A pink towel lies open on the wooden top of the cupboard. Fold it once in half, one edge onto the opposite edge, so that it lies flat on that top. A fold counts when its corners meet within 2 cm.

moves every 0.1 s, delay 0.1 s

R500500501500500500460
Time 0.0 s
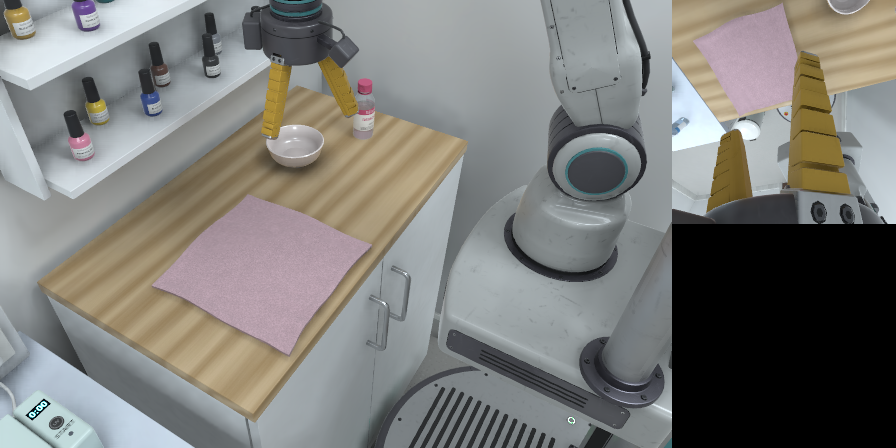C542 R487608428500600500553500585101e547523411

R503503501500495500460
R507509500500487500460
R509512499500482500500
R510513499500481500460
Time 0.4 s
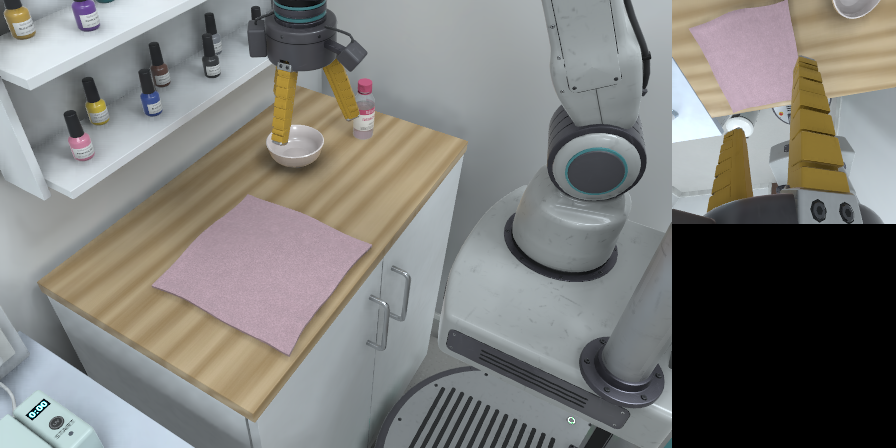C542 R489610428500600500542500591092e547523411

R510514500500480500460
R510515500500480500460
R510516500500481500460
R510516499500481500460
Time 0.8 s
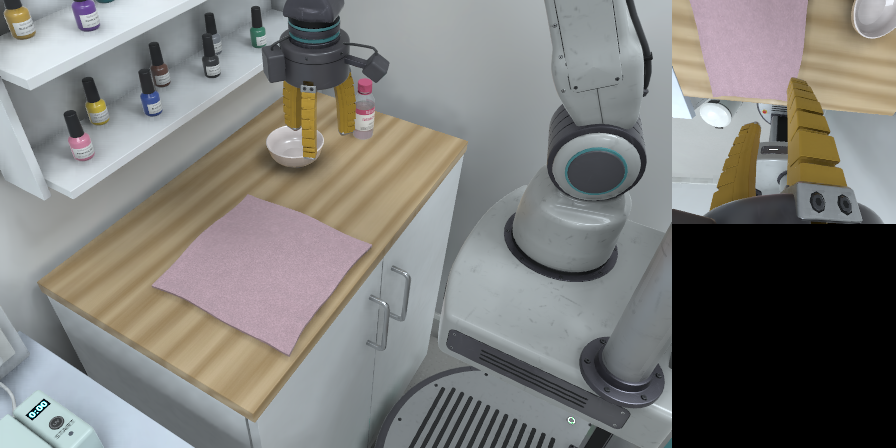C542 R493616427500600500513500599059e548523411

R511517499500481500462
R511518500500480500500
R511519500500480500500
R510520499500481500500
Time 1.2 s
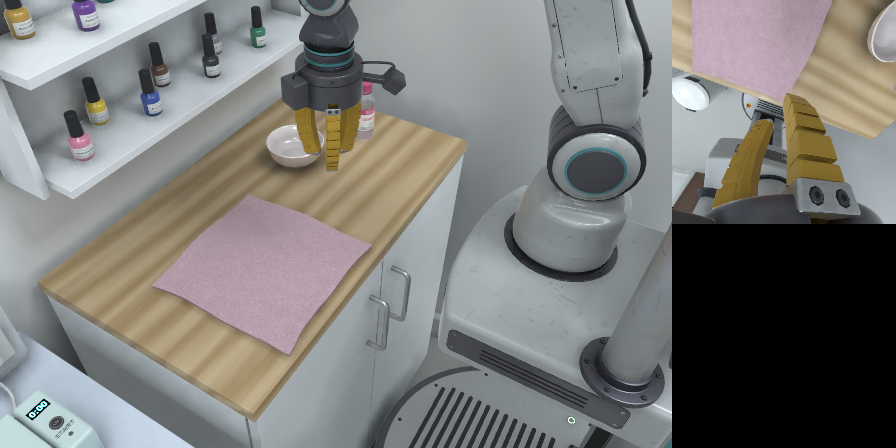C542 R497623427500600500488500599029e548523411

R511523499500481500500
R511525499500481500500
R512528499500481500500
R512532499500480500500
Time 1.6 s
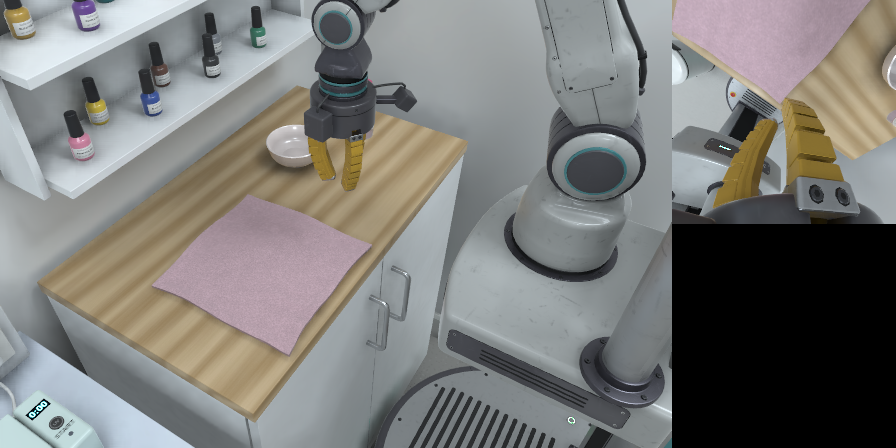C542 R502634426500600500457500590019e545524412

R512535499500481500500
R511537499500483500500
R510535500500486500500
R508529500500490500500
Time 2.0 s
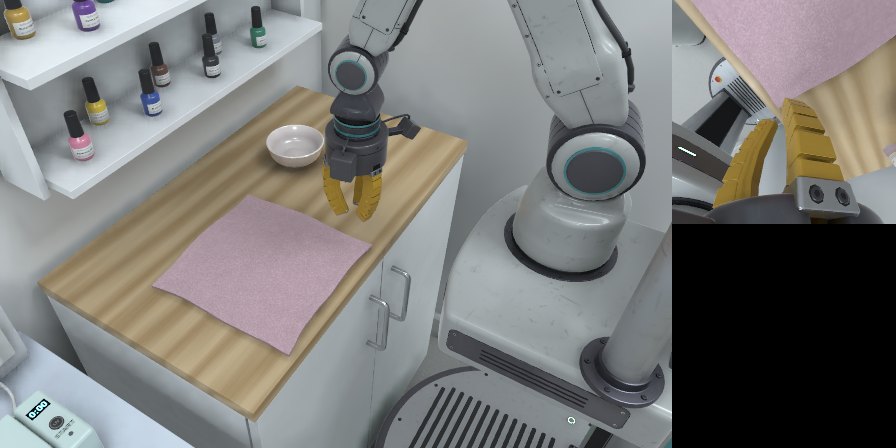C542 R507650425500600500434500575019e536529416

R505519500500494500500
hold
hold
hold
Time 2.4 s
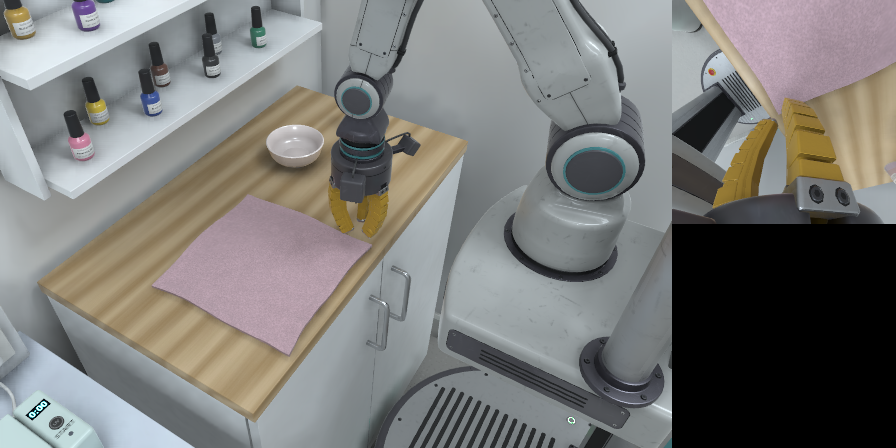C542 R508656425500600500429500570019e530533418

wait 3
R500500502
hold
R501500501
hold
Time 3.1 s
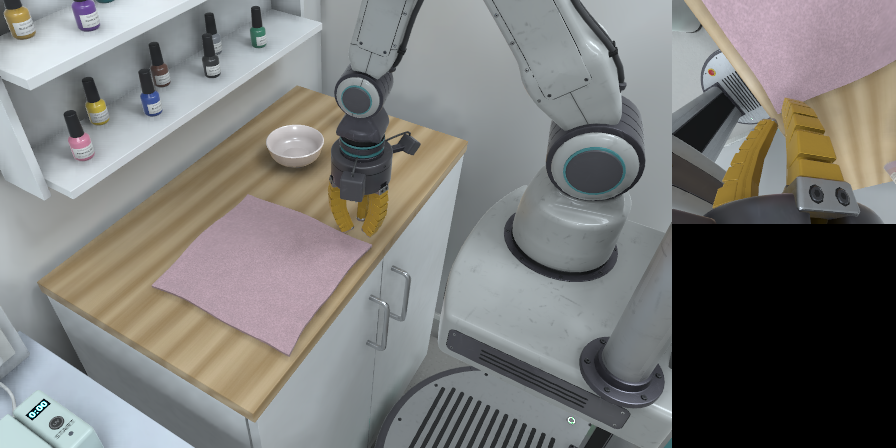C542 R508656425500600500429500570019e530533418

R502502501
R508509501
R513517502
R511522502
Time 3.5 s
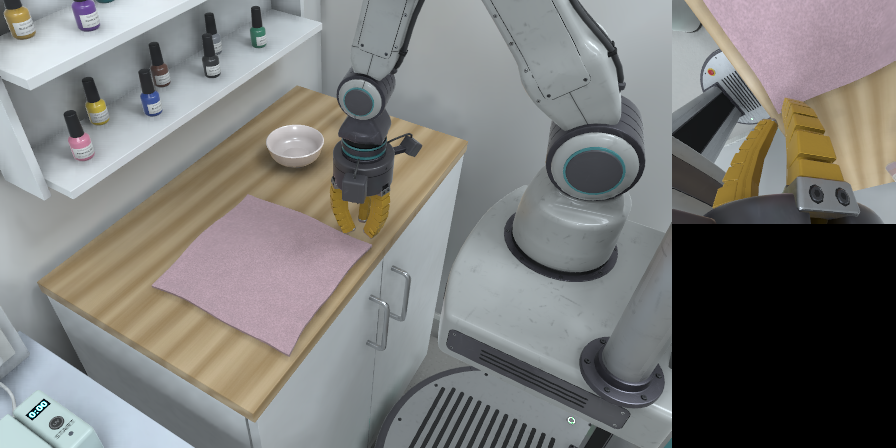C542 R510658425500600500429500570019e529534419

R507523501
R503519501
R501513501
hold
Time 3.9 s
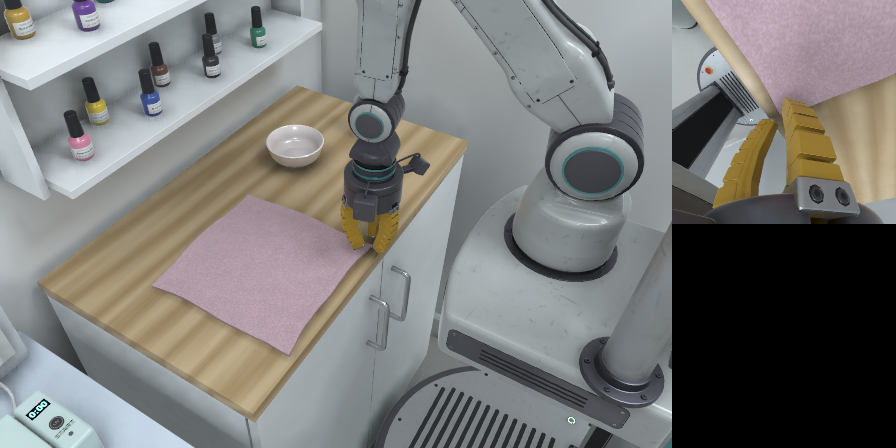C542 R513667426500600500429500570019e522540422

hold
R502503501500500500481
hold
hold
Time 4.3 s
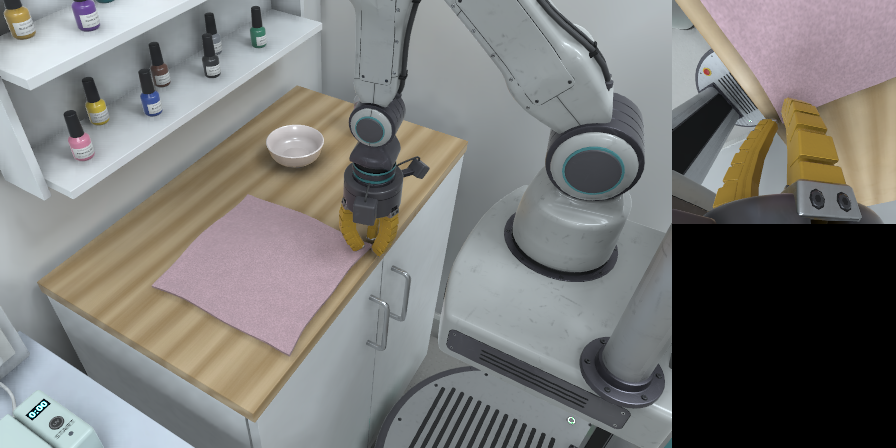C542 R513668426499600500429499570018e522541423

hold
hold
hold
hold
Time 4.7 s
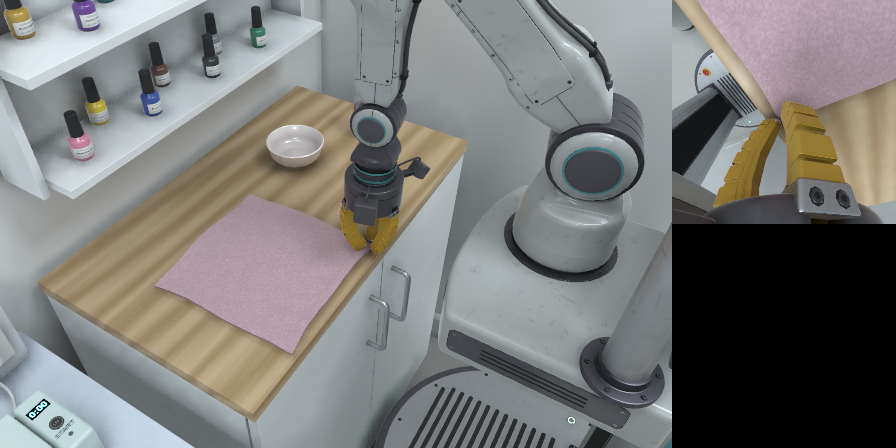C542 R513668426499600501429499570006e522541423

hold
hold
hold
R497496500499499499500
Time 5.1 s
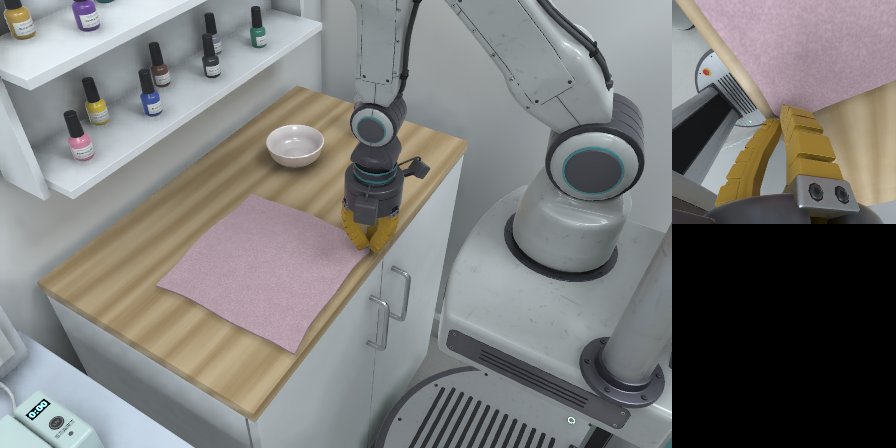C542 R513668426499600501429499570001e522541423

R492488499499498499500
R484480498500497500500
R479474497500496500500
R474474497500495500500
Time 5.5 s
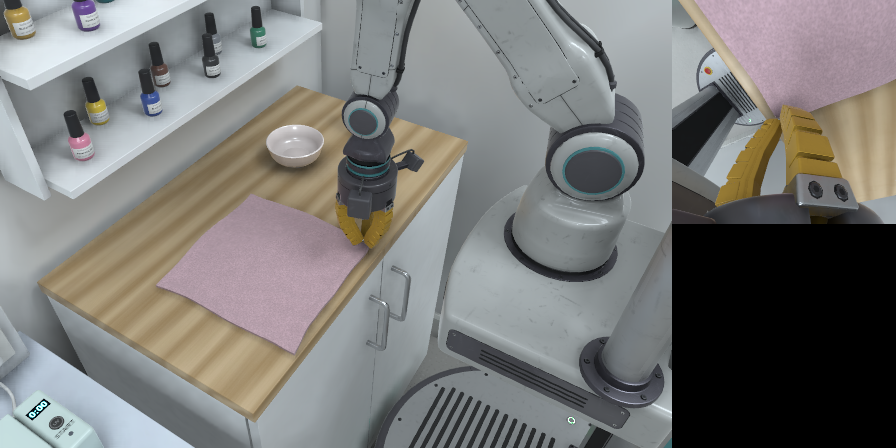C542 R509663425500600500427500568001e525538420

R473477497500495500500
R474481498500495500500
R478486498500496500500
R487493499
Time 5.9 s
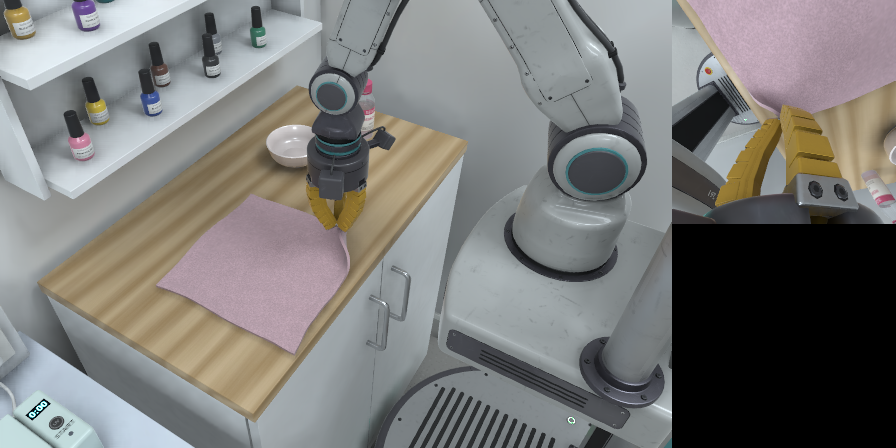C542 R498653424500600500422500563001e529534415

hold
R500500501500500500500
hold
hold
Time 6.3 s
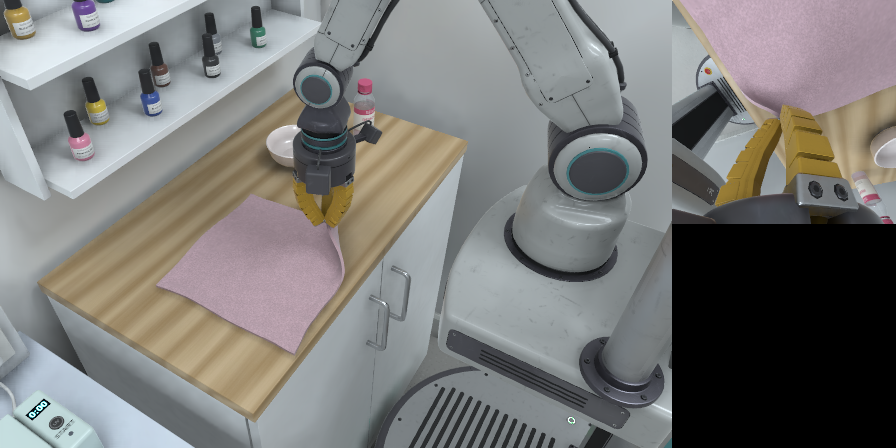C542 R495651423500600500421500562001e528534415

hold
hold
hold
hold
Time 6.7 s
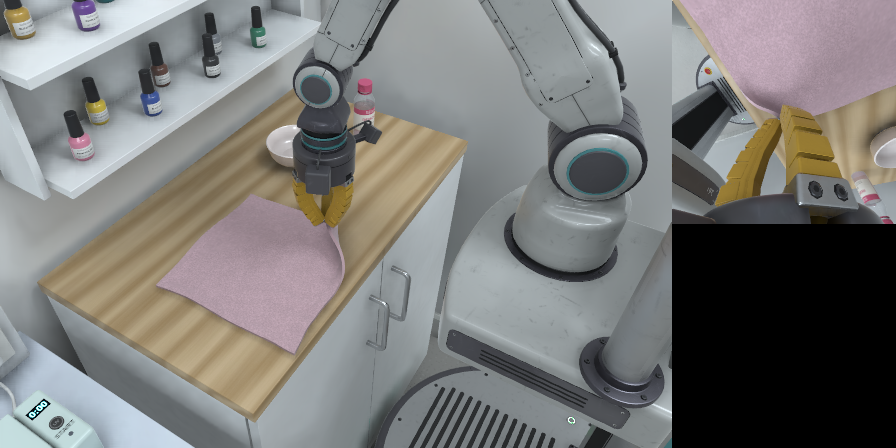C542 R495651423500600500421500561001e528534415

hold
hold
hold
R488494499500497501500
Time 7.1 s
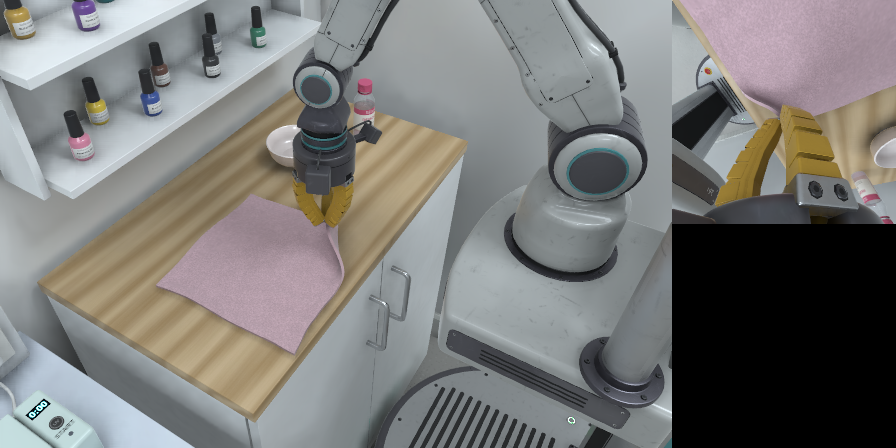C542 R495651423500600500421500561001e528534415

R473488498501495503500
R462486500501492505500
R456487505502491507500
R454490511503490509500
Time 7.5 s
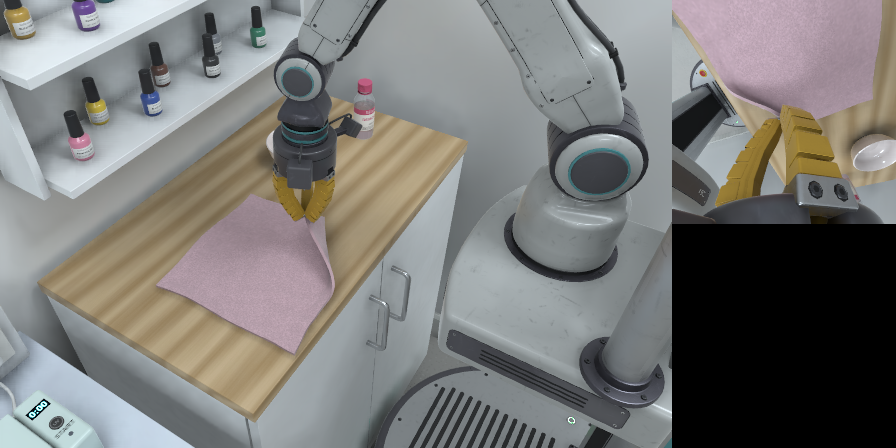C542 R485647422496600501417496556001e527534413

R456494518504489510500
R461500528505489510500
R467505536506490509500
R476510541506491508500
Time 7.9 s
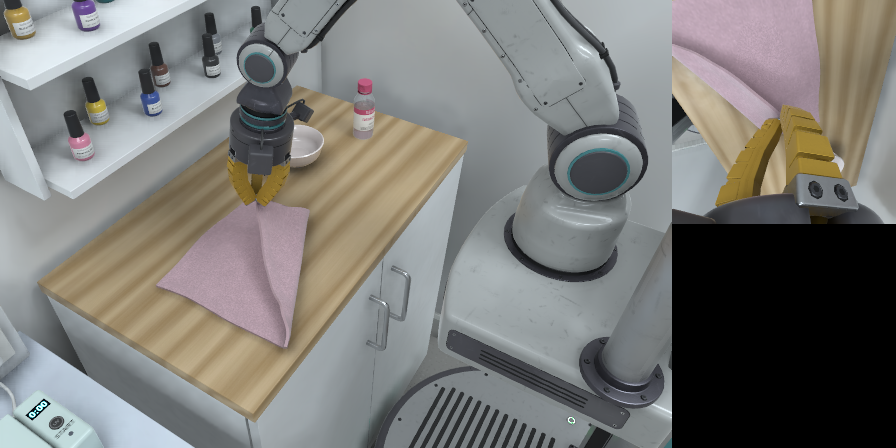C542 R466645430482598505411482542001e523538416

R484515544506492506500
R491520545505495504500
R496523543504498502500
R503526532501500498500
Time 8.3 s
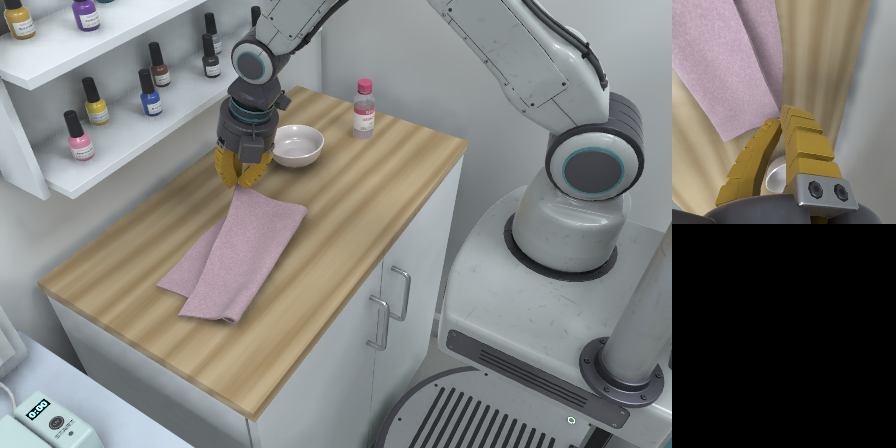C542 R458651447474596510409472529001e518546424

R508527520498500494500
R510523510496500491500
R510517504496500490500
R506509501497500493500
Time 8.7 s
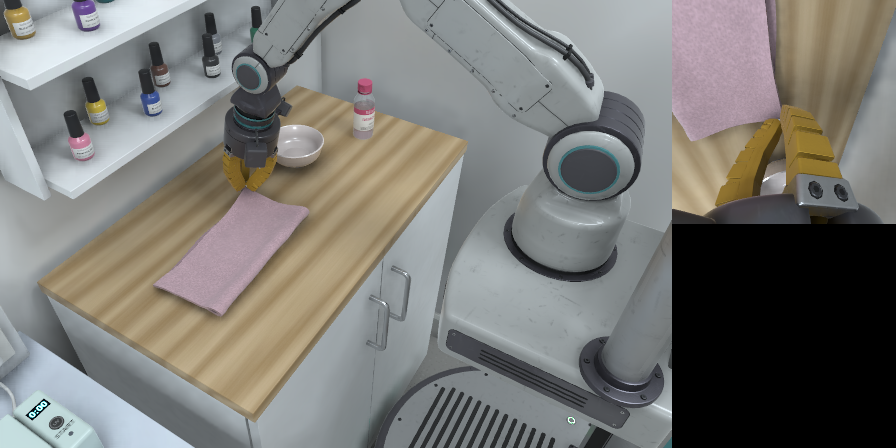C542 R459662456482598509407480529001e513555432

hold
hold
hold
hold
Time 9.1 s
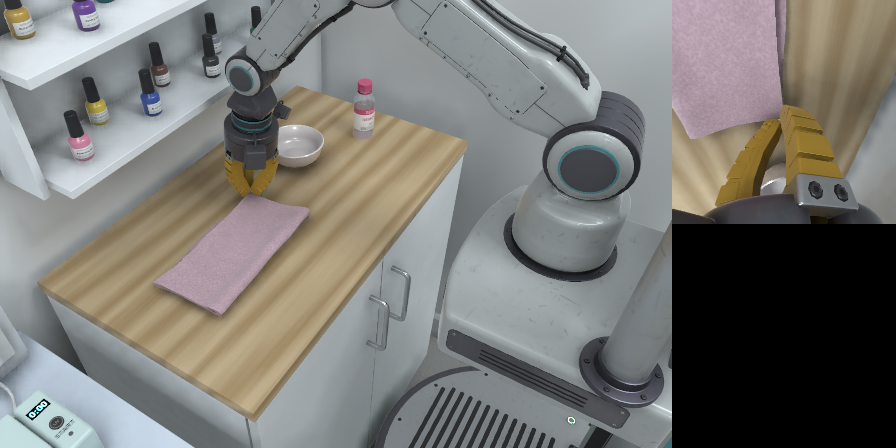C542 R461664456488599506406486530001e512558433

hold
hold
R501499500500500500530
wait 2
R501500501
hold
